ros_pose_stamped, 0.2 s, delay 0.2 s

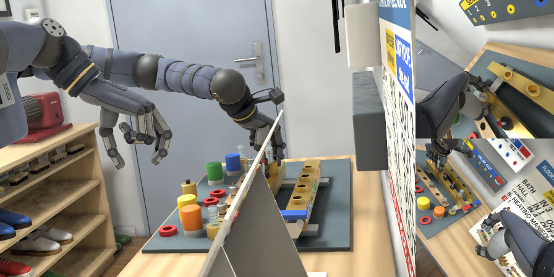R 458 -221 214, 0 1 -100, 98 20 0, 40, tips 15 19 124, 24 74 125, 7 74 125, -10 40 66, -22 39 59. L 651 154 78, 0 0 -100, -49 -87 0, 27, tips 15 -26 124, 23 -68 124, 6 -68 124, -10 -40 63, -21 -39 57. Base. Camera 689 -990 399, -15 97 -21, 98 12 -14
right_pose: {position: {x: 0.4583, y: -0.2211, z: 0.2137}, orientation: {x: -0.631, y: -0.776, z: -0.004, w: 0.001}}
right_gripper: {position: 0.0404}
right_thumb: {thumb_x: 0.0151, thumb_y: 0.0190, thumb_z: 0.1242}
right_index: {index_x: 0.0237, index_y: 0.0744, index_z: 0.1249}
right_middle: {middle_x: 0.0065, middle_y: 0.0744, middle_z: 0.1247}
right_ring: {ring_x: -0.0102, ring_y: 0.0405, ring_z: 0.0659}
right_little: {little_x: -0.0218, little_y: 0.0390, little_z: 0.0594}
left_pose: {position: {x: 0.6507, y: 0.1540, z: 0.0779}, orientation: {x: -0.967, y: 0.256, z: 0.000, w: 0.001}}
left_gripper: {position: 0.0268}
left_thumb: {thumb_x: 0.0152, thumb_y: -0.0261, thumb_z: 0.1237}
left_index: {index_x: 0.0233, index_y: -0.0675, index_z: 0.1245}
left_middle: {middle_x: 0.0064, middle_y: -0.0684, middle_z: 0.1244}
left_ring: {ring_x: -0.0099, ring_y: -0.0399, ring_z: 0.0628}
left_little: {little_x: -0.0210, little_y: -0.0388, little_z: 0.0567}
base: {forward: 0.0000, left: 0.0000, turn_left: 0.000}

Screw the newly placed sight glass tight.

right_pose: {position: {x: 0.4582, y: -0.2204, z: 0.2139}, orientation: {x: -0.631, y: -0.776, z: -0.003, w: 0.001}}
right_thumb: {thumb_x: 0.0153, thumb_y: 0.0191, thumb_z: 0.1242}
right_index: {index_x: 0.0237, index_y: 0.0746, index_z: 0.1249}
right_middle: {middle_x: 0.0066, middle_y: 0.0742, middle_z: 0.1244}
right_ring: {ring_x: -0.0103, ring_y: 0.0408, ring_z: 0.0659}
right_little: {little_x: -0.0215, little_y: 0.0389, little_z: 0.0594}
left_pose: {position: {x: 0.6509, y: 0.1553, z: 0.0776}, orientation: {x: -0.817, y: 0.577, z: 0.000, w: -0.003}}
left_gripper: {position: 0.0112}
left_thumb: {thumb_x: 0.0154, thumb_y: -0.0355, thumb_z: 0.1218}
left_index: {index_x: 0.0229, index_y: -0.0633, index_z: 0.1242}
left_middle: {middle_x: 0.0064, middle_y: -0.0652, middle_z: 0.1232}
left_ring: {ring_x: -0.0098, ring_y: -0.0405, ring_z: 0.0578}
left_little: {little_x: -0.0204, little_y: -0.0397, little_z: 0.0536}
base: {forward: 0.0001, left: 0.0000, turn_left: 0.000}
